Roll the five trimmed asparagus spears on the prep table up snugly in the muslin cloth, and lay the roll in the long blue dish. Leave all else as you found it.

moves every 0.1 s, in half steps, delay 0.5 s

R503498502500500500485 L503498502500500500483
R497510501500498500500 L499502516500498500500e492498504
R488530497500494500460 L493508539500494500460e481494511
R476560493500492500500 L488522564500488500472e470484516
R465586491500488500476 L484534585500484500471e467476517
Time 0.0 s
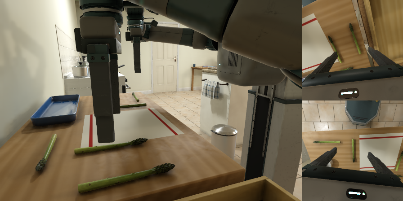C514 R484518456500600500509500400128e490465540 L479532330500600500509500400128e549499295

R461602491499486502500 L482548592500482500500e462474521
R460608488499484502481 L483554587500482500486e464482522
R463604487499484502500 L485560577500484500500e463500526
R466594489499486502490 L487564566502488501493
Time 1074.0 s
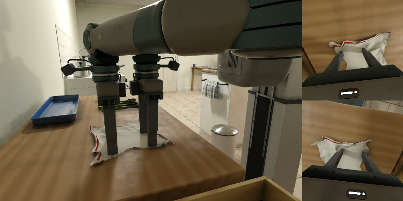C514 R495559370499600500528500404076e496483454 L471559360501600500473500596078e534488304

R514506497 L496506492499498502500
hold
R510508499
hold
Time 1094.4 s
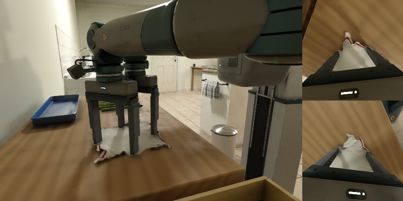C514 R486559386500600499588500452111e489483471 L474559358500600501413500550112e537490301

L499508497
R501508506 L501508496500500500497
R503508507500502500500 L499506494
hold
L501508496498500499504
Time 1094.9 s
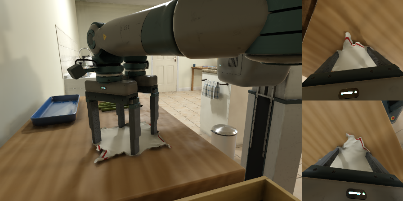C514 R486559386500600499588500452112e489483471 L474559358500600500413500550117e537490301

R503508507501502498505
hold
hold
R502508504500500500497
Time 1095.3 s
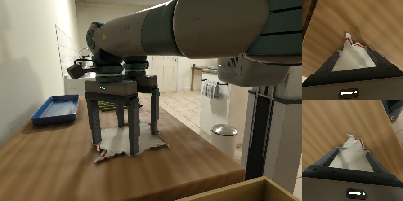C514 R486559386500600499588500452115e489483471 L474559357500600500413500550114e537490301

L501506498
hold
hold
hold
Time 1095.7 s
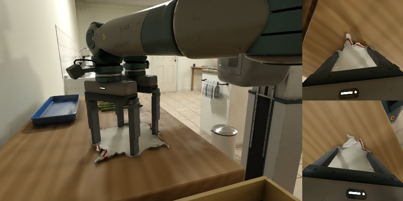C514 R487559386500600500587500451120e489483471 L474559357500600500414500550118e537490301

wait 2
R502508504501500498505 L499508497500500500505
R501508506
R503508507500502500500 L501506496
R502508508
R503508509 L500508493499502502500
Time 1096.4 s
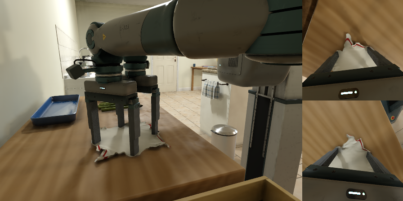C514 R487559386500600499587500452117e489483471 L473559357500600500414500550118e537490301

R503508509501502498500
L500506493499502502505
R503508507501502498505
L501506496
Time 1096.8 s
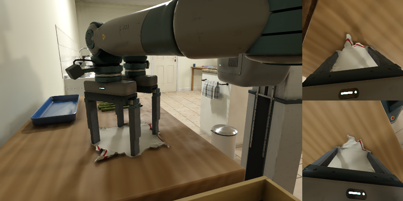C514 R487559386500600499587500451122e489483471 L473559357500600501414500551122e537490301

L501506498500498500497
R503508507500500500497
hold
hold
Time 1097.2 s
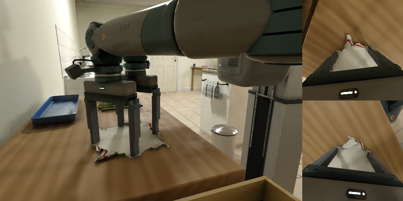C514 R487559387500600499587500450122e489483472 L473559356500600500414500552127e537490301

R502508504
hold
hold
R502508504501500498497 L501506498499500502497
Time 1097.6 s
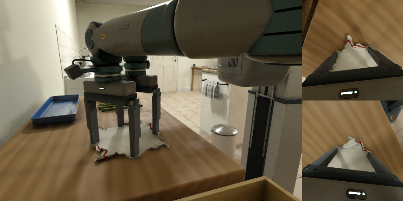C514 R487559387500600499587500450124e489483472 L473559356500600500414500551124e538490301

R502506504501500498509 L501506498500500500496
hold
L500504500500498500503
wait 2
R502504504 L503504499500500500497
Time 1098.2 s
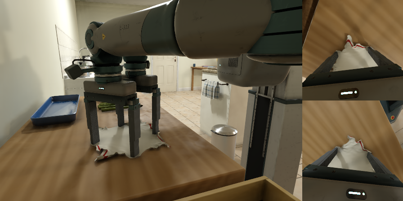C514 R487559387500600499587500450121e489483472 L473559356500600500414500552121e538490301

hold
hold
hold
R501506503
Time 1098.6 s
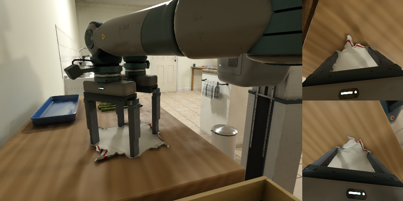C514 R487559387500600500587500450122e489482472 L473559356500600500414500551123e537490301

hold
hold
R502504504 L502504501500500500505
hold
hold
R502506504 L500504500499498502497
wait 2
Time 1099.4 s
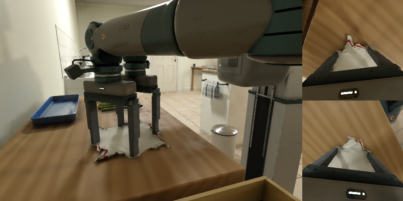C514 R487559387500600500587500450122e489482472 L473559356500600500414500552120e538490301

L502504501500500500500
R501504503
hold
hold
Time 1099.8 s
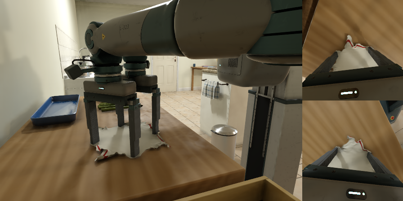C514 R487559387500600500587500450122e489482472 L473559356500600500414500552124e538490301

R502506504
hold
R502504504
hold
hold
hold
R502506504
hold
hold
R502504504
hold
hold
R502506504
hold
hold
R502504504
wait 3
R502506504
hold
hold
R502504504
hold
hold
R502506504
hold
hold
R502504504
hold
hold
R501506503500502500497 L503504499500500500497
L502502501500500500496
L502504501
R503504502 L502504501500498500503
hold
hold
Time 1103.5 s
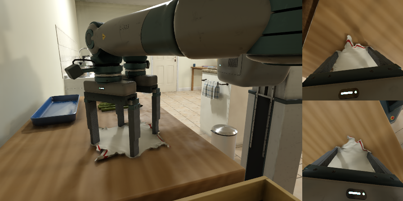C514 R487559387500600500587500450122e489482472 L473559356500600500414500552122e537490301

R502506501 L502504501500500500497
hold
R502504501
R502504501500500500500
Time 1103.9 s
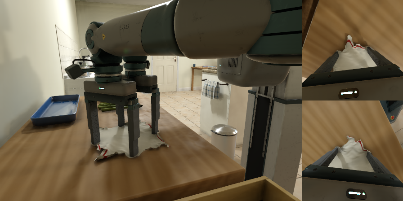C514 R487559387500600500587500450119e489482472 L473559356500600500414500551121e538490301

hold
hold
L502504501500500500505
hold
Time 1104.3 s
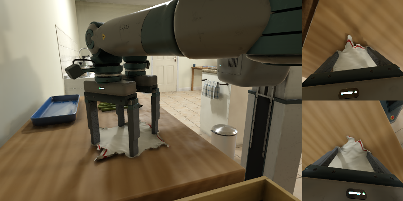C514 R487559387500600500587500450119e489482472 L473559356500600500414500551118e538490301

hold
L502504501500500500497
hold
hold
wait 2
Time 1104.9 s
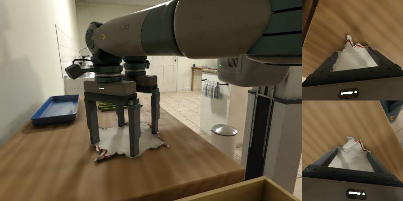C514 R487559387500600500587500450119e489482472 L473559356500600500414500552123e537490301

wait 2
L503502499
R501500503 L503498499
R501496503 L502494501
R502488501 L502488501
R503480502 L501480503
R505474503500502500500 L503474502500498500497
R503478507500514500500 L504476501500494500500
R500484507500528500500 L504482498500490500495
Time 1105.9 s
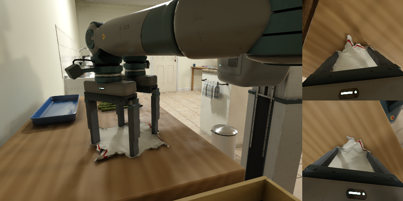C514 R487559387500600500587500450119e489482472 L473559356500600500414500552120e538490301

R499490509500540500500 L503488495500486500500
R498492511500544500500 L504492493500484500497
R497494515500544500500 L508492491500484500500
R495494518500544500503 L508494491500484500497
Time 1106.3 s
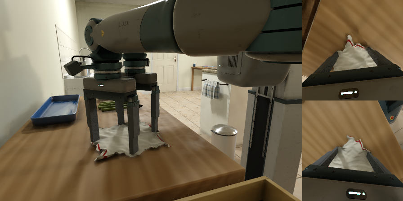C514 R487557387500600500586500450119e489481472 L473557356500600500414500551119e538489301

R493494522500544500500 L509494489500484500500
R493494522500544500496 L511494488500484500497
R492496523500546500500 L512494486500482500500
R493496524500546500495 L512494486500482500497
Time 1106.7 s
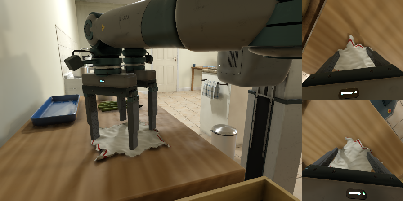C514 R486555388500600500575500434119e488480473 L474554355500600500411500545111e538488300

R493496524500544500500 L512496486500484500500
R493496522500544500500 L512496486500484500496
R491498521500544500500 L512496486500484500500
R492498519500544500500 L512496486500484500497
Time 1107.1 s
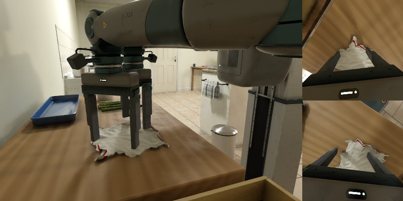C514 R485554391500600500555500417122e488479476 L475554353500600500407500536105e540488299

R493498517500544500500 L512496489500484500500
R494496516500544500503 L512496493498484499497
R494498513500544500500 L512496496498484499500
R493498510500546500495 L510498499500484500500
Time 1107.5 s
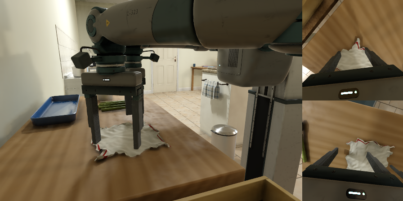C514 R483554395500600500531500405117e487478479 L477553350500600501404500527098e543488297

R494498506498546499500 L509498501499482502500
R494498501498546499500 L509498501499482502503
R497498498498544499500 L509498504500482500500
R495498497498544499500 L511498505500482500505
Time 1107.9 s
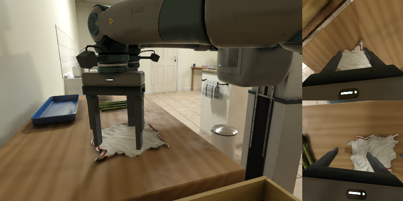C514 R482553397500600500506500400120e486478482 L478553348500600501402500517092e545488296

R493500496497544498500 L512500508500480500500
R493500496497546498504 L512502508500480500507
R493500496497546498500 L511502509500480500500
R493500493498544496497 L511502509500482500500
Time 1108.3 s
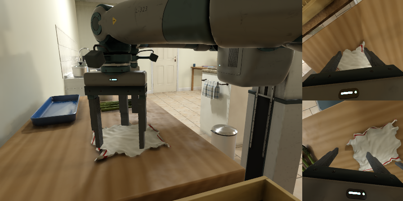C514 R480553398501600500479500402115e486478483 L480553348500600500400500507092e546488295

R491500492499544497500 L512502511500482500500
R491500489498544499500 L513502509500482500503
R491502489498546499500 L512502511500480500500e496496502
R492502487497546498500 L513502513500480500500
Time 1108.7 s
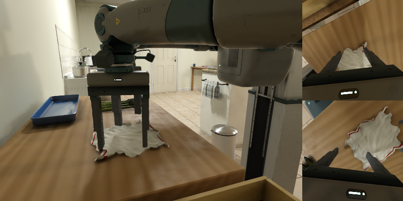C514 R479554397502600498454499411120e486479483 L481553349500600500400500496099e547488295

R491502484497546498500 L512502515500480500500
R492502483497544498500 L513502516500482500503
R492502480498544499500 L513502516500482500500
R493502481498542499500 L513504516500482500500
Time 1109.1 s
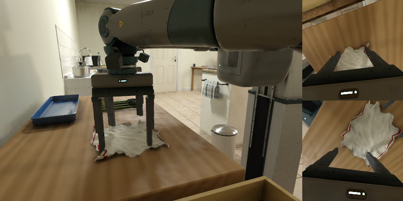C514 R477554395503600497432500427117e486479482 L483554350500600500401500485102e547489294

R496502485498530499500
hold
L504498505
hold
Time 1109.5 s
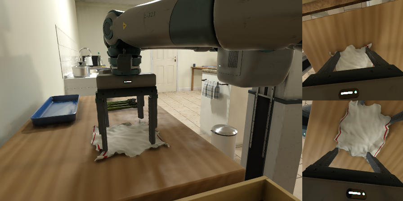C514 R476555392503600495415500447117e486480480 L484555352500600500404500474105e547488294

hold
hold
R502502504502500501494 L502502501500500500496
R502506504505502503487 L502506501500502500491
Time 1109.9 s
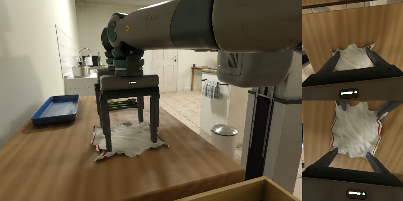C514 R474555389503600494406501465117e487481478 L486556354500600500406500466105e547489294

R502508504508502503500 L502508501
R503510502508502503494 L503508502500504500495
R502510504508502503500 L502508504500504500500
R503510507507502504500 L502508504
R504506505
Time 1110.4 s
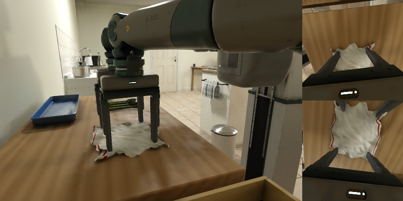C514 R474556389503600494406500465111e487481477 L486556354500600500406500466102e547489294

R503502502502500501500
hold
hold
hold
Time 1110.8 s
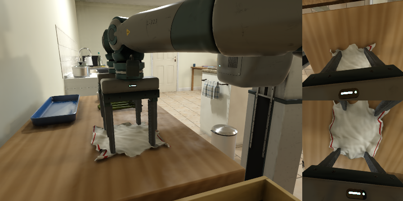C514 R475557390501600498406501466098e488481475 L486557354500600500405500468091e547489294

R502500504 L501500503
R502504504 L501502503
R501506503 L502506504
R502508501 L503508502
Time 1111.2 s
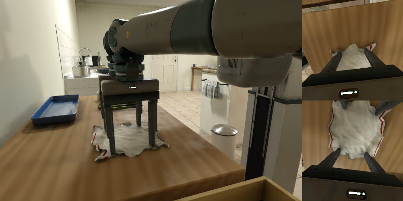C514 R475559390500600500406500467098e488481474 L486558354500600500405500468091e547490295

R502510501 L503510502
L502510501
R502508501
hold
L502508501
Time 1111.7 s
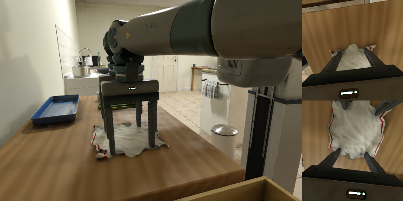C514 R475559390500600500406500467098e488482474 L486559354500600500405500468091e547490295

hold
hold
L502506501
hold
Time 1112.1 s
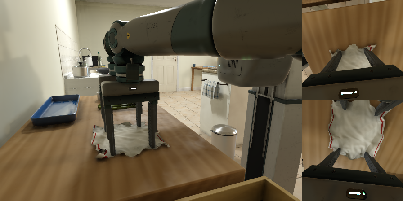C514 R475559390500600500406500467098e488482473 L486559354500600500405500468091e547490295

hold
R502508504500500500505 L502506501500502500503
hold
R501508506 L503506499500500500503
R500506507 L504508498500500500500
R500506507500502500500 L505506496500500500503
R499508509
R500508507500502500505
R500508507 L504508498
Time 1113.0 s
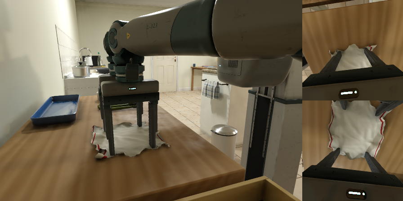C514 R475559390500600500406500467102e488482473 L486559354500600500405500469094e547490295

hold
R501508506502500501497
hold
hold
